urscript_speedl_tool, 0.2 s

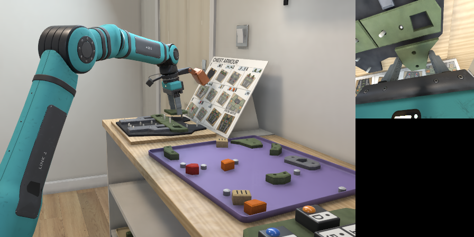R -7 276 1469, 17 98 5, -34 1 94, 66. Base. Camera 333, 0 21 98, 100 0 0

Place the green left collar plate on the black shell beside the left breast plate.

speedl(in_tool([0.003, 0.002, 0.019, 0.00, 0.00, 0.00]), a=5)
rq_move(125)
set_base([0.000, 0.000, 0.00])
